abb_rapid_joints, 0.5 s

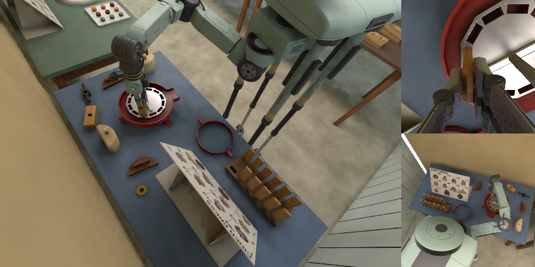R joints 63 109 -84 102 -70 93 70, 706 -79 178, -1 0 -100, -49 -87 1, 11. Torso joints 619. Base. Camera 804 453 840, -33 -39 -86, -87 47 12
MoveAbsJ [62.7,109.2,-83.7,101.6,-69.9,92.5,69.7], vmax, fine, tool0;
g_MoveTo 11.1;
Set_torso [618.8];
Set_base [0.0,0.0,0.0];

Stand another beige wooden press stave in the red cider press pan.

MoveAbsJ [62.7,109.1,-83.8,101.5,-70.0,92.5,69.6], vmax, fine, tool0;
g_MoveTo 24.6;
Set_base [0.1,0.0,0.0];
